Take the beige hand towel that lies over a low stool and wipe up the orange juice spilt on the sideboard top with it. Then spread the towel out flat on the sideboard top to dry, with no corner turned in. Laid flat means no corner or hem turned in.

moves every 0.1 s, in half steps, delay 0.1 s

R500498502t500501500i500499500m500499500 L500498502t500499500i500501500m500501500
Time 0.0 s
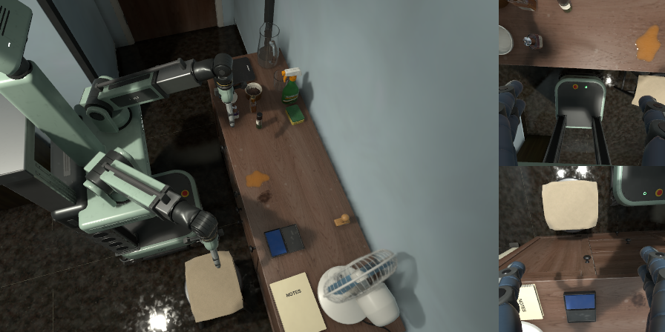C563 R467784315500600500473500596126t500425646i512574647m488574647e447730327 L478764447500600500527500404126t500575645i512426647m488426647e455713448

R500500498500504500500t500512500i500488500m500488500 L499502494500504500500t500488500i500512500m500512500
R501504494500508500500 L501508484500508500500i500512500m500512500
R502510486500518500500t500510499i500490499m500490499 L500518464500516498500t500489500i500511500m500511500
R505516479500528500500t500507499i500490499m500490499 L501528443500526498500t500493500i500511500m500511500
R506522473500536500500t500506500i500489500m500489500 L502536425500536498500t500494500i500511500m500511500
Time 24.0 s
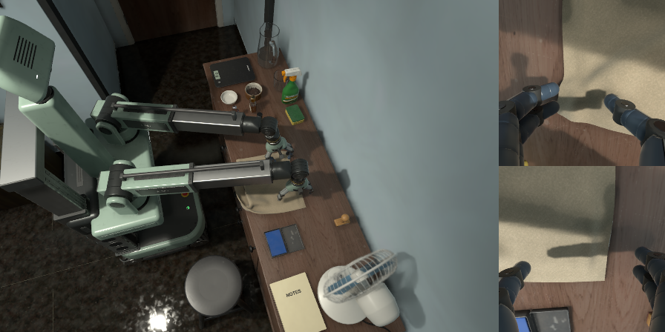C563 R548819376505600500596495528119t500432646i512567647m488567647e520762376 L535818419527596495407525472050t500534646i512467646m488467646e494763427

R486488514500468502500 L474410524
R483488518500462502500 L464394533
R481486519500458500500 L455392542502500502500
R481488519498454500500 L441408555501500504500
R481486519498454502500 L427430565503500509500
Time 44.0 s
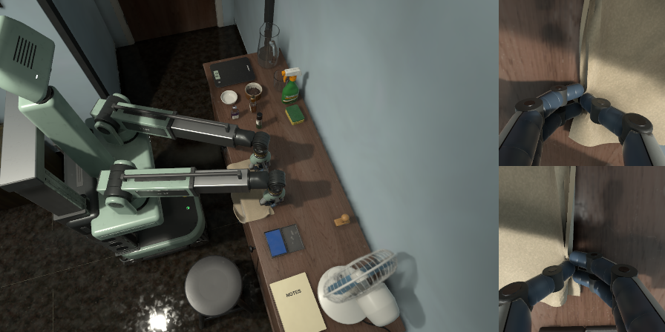C563 R524829369499600500596501527000t500484642i512495644m488496643e500770370 L511828411500600500404500473000t500507645i512494647m488494645e487770417

hold
hold
hold
hold
hold
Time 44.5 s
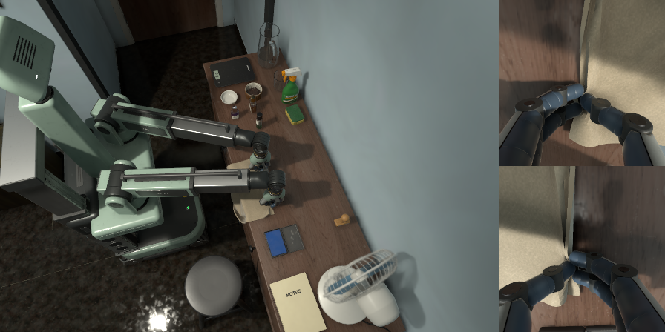C563 R524829369499600500596501527000t500484642i512495644m488496643e500770370 L511828410500600500404500473000t500507645i512494647m488494645e487770417

R500496500 L500498502
R500492500 L498492502
R498484500 L498484500
R496474499 L496476499
R490464498 L490466498
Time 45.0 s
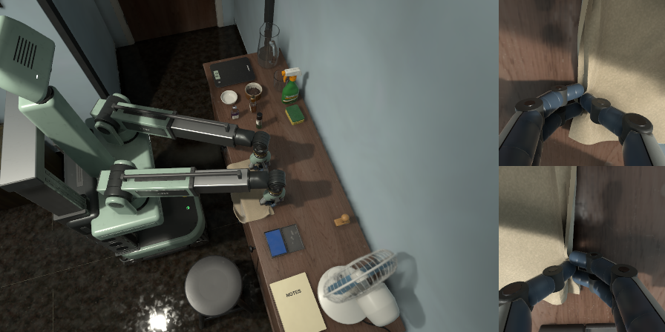C563 R524827369499600500596501527000t500484642i512495644m488496643e499769370 L511827410500600500404500473000t500507645i512494647m488494645e487768417

R485458496 L484458498
R481454495 L479454495
R479454495 L479454495
R481462495 L481462495
R486472496 L486472496
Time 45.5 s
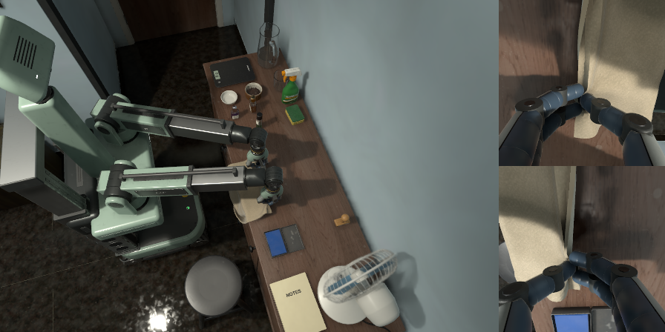C563 R521818368500600500596500527000t500484642i512495644m488496643e496762369 L507818409500600500404500473000t500507645i512494647m488494645e483761416

R492484499 L492484499
hold
hold
hold
hold
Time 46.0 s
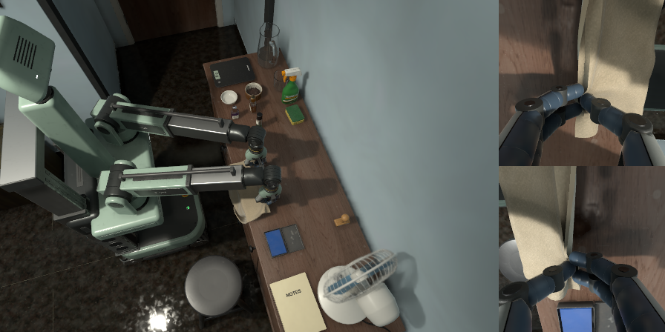C563 R520817368500600500596501527000t500484642i512495644m488496643e495760369 L506816409500600500404500473000t500507645i512494647m488494645e483759416

hold
R498498500
hold
hold
R500498500
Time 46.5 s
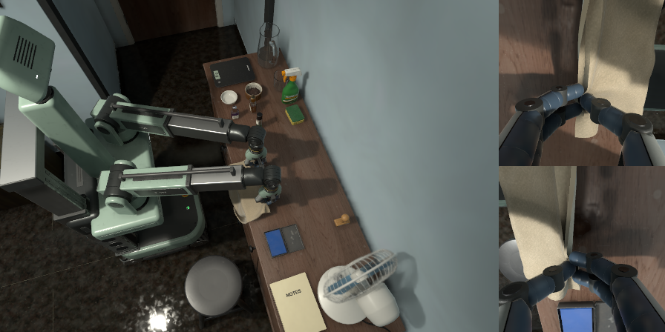C563 R519817368499600500596501527000t500484642i512495644m488496643e495760369 L506816409500600500404500473000t500507645i512494647m488494645e483759416

hold
hold
R490498496 L490498498
R479496495 L479496495
R457494487 L459494488
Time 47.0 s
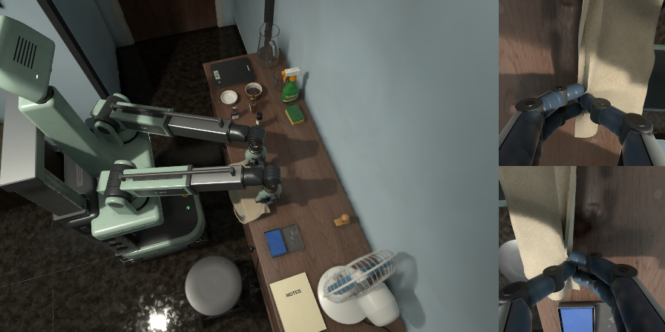C563 R518817367499600500596501527000t500484642i512495644m488496643e494760369 L505816409500600500404500473000t500507645i512494647m488494645e481759416

R440494482 L442494483
R426492478 L428494481
R419492477 L420492479
R415492476 L415492476
R413492474 L415492476
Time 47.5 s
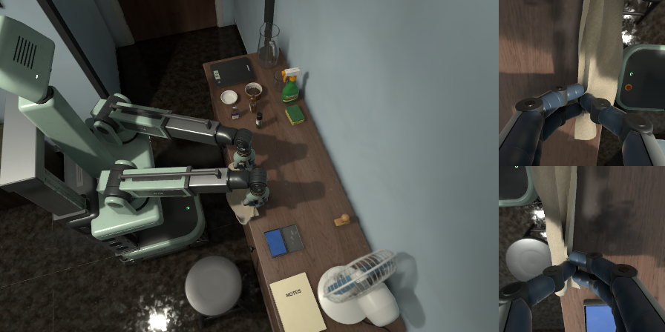C563 R505816364500600500596500527000t500484642i512495644m488496643e483760366 L493815405500600500404500473000t500507645i512494647m488494645e471759414

R413492474 L415494474
R413492474 L415492474
R417492477 L419492477
R423492478 L424492480
R440494482 L442496485
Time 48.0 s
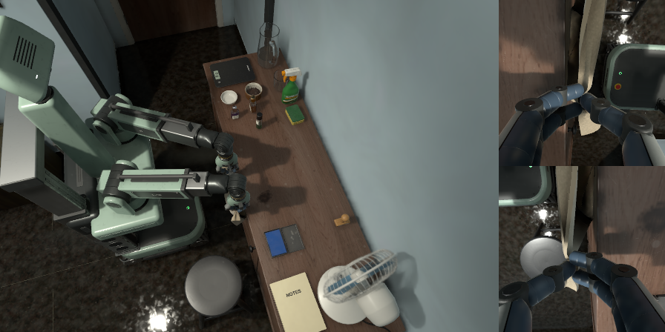C563 R487814359500600500596500527000t500485642i512495644m488496643e465760362 L475814400501600500404501473000t500507645i512494647m488494645e454758410

R457496487 L457496489
R477496494 L477498494
R488498498
hold
hold
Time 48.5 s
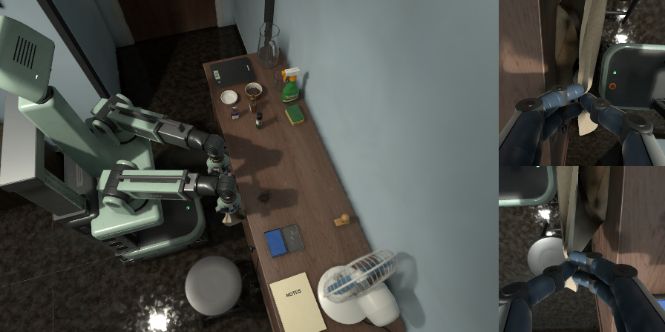C563 R480814357500600500596500527000t500485642i512495644m488496643e456759360 L468814398500600500404500473000t500507645i512494647m488494645e446758409

hold
hold
hold
hold
hold
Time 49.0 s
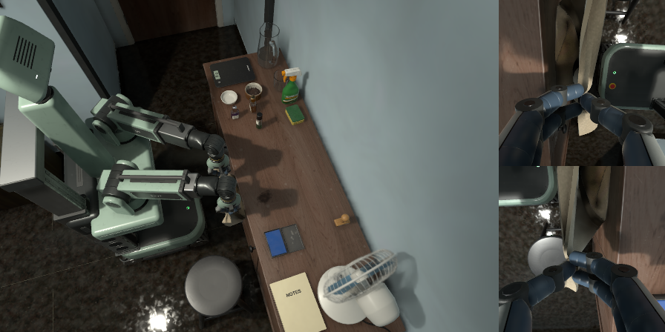C563 R480814357500600500596501527000t500485642i512495644m488496643e456760360 L468814398500600500404500473000t500507645i512494647m488494645e446758409

hold
hold
hold
hold
hold
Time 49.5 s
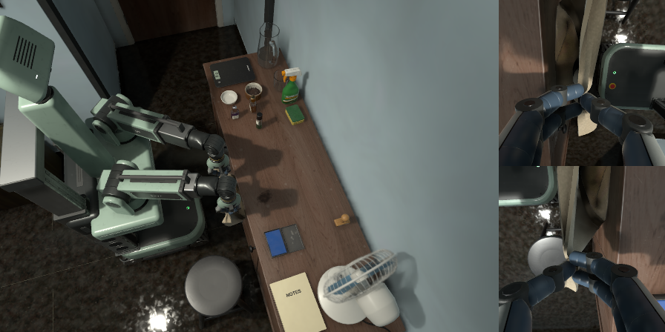C563 R480814357500600500596501527000t500485642i512495644m488496643e456760360 L468814398500600500404500473000t500507645i512494647m488494645e446758409

R500486500 L500486500
R502472500 L500472500
R502448500 L500448502
R502426502500500498500 L502428502
R502408502499500496500 L502408502
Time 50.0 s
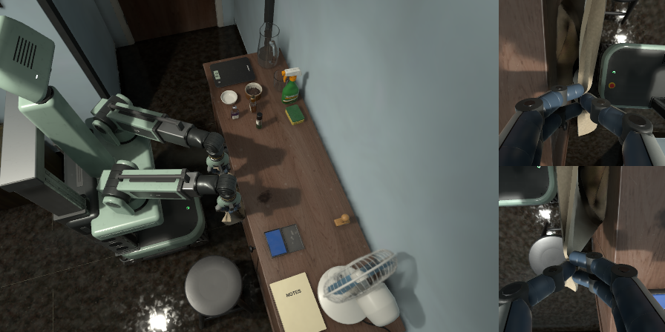C563 R480809356500600500596500527000t500485642i512495644m488496643e457757360 L468809398500600500404500473000t500507645i512494647m488494645e446755409

R502398502499500492500 L502398502
R500394502498500486500 L502392502498500498500
R500392502497500479500 L502392502499500496500
R500392502496500477500 L502392502495500491500
R500392502496500475500 L500392502494500487500
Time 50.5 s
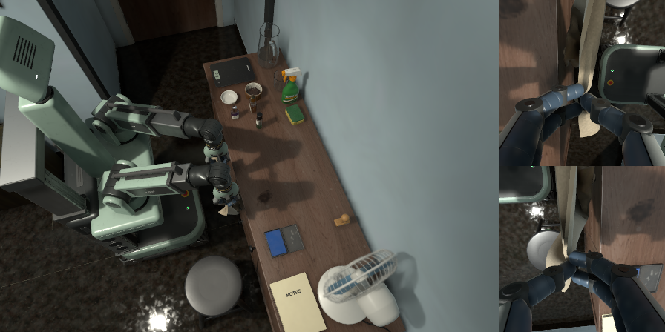C563 R481785357511599498596490527000t500485642i512495644m488495643e453737361 L469785398503600499404502473000t500507644i512494647m488494645e447734409

R500392502496500473500 L499392504492500485500
R500392502496500473500 L499392504491500482500
R500398502496500475500 L499396504491500482500
R499406504497500477500 L500404502493500483500
R500426502499500484500 L500424502494500485500
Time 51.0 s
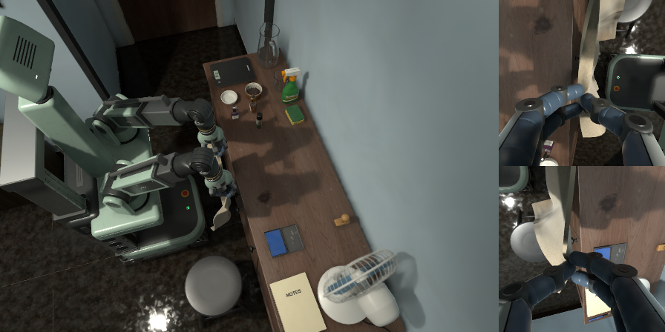C563 R481763357529596495592473528000t500485642i512494644m488495643e445721363 L469763399515599493405512473000t500506644i512494647m488494645e441717412

R500446502498500488500 L500446502496500489500
R500468502 L500470502
hold
hold
hold
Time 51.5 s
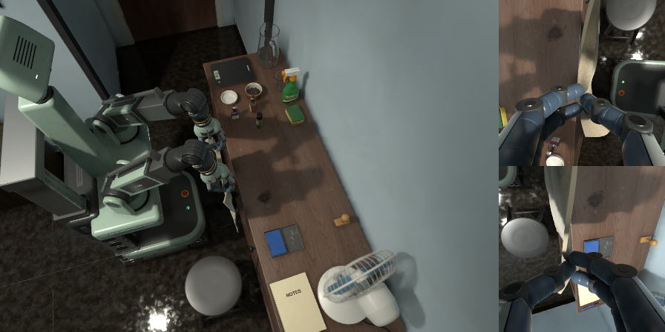C563 R481756357534594494591469528000t500485642i512494644m488495642e443716363 L469756399519598491405516472000t500506644i512494647m488494645e439712413

hold
hold
hold
hold
hold
